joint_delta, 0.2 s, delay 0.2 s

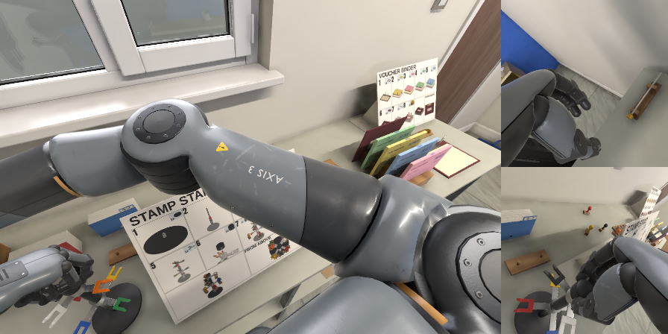R joints 105 -7 -81 61 -97 115 -31, 382 194 205, 1 0 -100, 43 -90 1, 21, tips 16 28 123, 25 65 125, 6 65 124, -13 42 56. L joints 110 102 -117 100 -81 114 -14, 378 445 262, 0 0 -100, 91 -42 0, 42, tips 16 -18 123, 26 -76 124, 6 -76 124, -13 -40 67. Torso joints 616. Base. Camera 121 -40 622, 61 -35 -72, -49 -87 0

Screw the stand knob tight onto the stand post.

R499500501499502499499504t500497500i500503500m500503500r500500500 L500500500500500500499499t500500500i500499500m500500500r500500500 B500500500
